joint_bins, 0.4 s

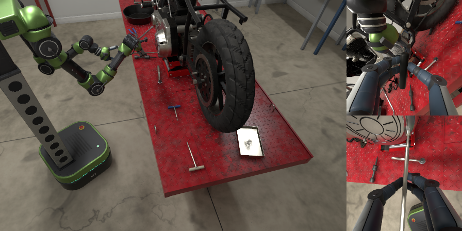R joints 8 19 113 42 -86 114, 652 -212 976, 49 2 -87, -38 -89 -23, 0, tips 0 -6 145, 12 6 147, -12 4 147. L joints -42 4 122 8 -78 26, 524 -158 1010, 86 -50 -11, -30 -31 -90, 10, tips 0 14 144, 12 -14 145, -12 -13 145. Torso joints 558. Base. Camera -165 -1317 1906, 47 46 -76, 72 -70 2

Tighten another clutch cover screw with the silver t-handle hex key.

128 128 128 128 128 128 0 128 128 128 128 128 128 128 127 128 122 129 127 106 121 115 0 128 128 128 128 128 128 128 128 128 128 128 128 128
